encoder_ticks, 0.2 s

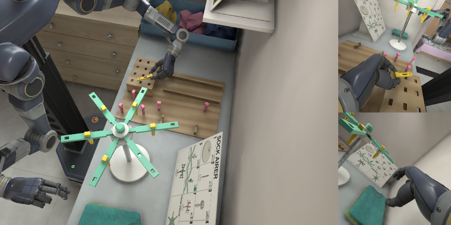R joints 105 18 -10 109 85 -108 -65, 255 -476 1052, 59 -2 -81, 80 21 57, 70, tips 15 4 125, 24 89 126, 6 89 125, -10 40 66, -21 39 60. L joints 60 61 -101 64 128 -85 -45, 371 190 901, -71 -39 -59, -49 87 1, 8, tips 15 -30 124, 15 -61 126, 6 -44 68, -10 -41 61, -21 -40 55. Torso joints 634. Base. Camera 623 -575 1893, -10 50 -86, 97 25 3
3248,2250,1931,3285,3014,817,1304,70,15,4,125,24,89,126,6,89,125,-10,40,66,-21,39,60,2730,2743,897,2779,3508,1078,1535,8,15,-30,124,15,-61,126,6,-44,68,-10,-41,61,-21,-40,55,634,0,0,2048

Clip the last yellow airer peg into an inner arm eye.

3248,2251,1931,3285,3014,817,1306,71,15,4,125,24,89,126,6,89,125,-10,41,66,-21,39,60,2781,2782,889,2894,3470,1153,1583,0,16,-34,124,16,-57,125,6,-44,69,-10,-41,61,-21,-40,55,634,0,0,2048
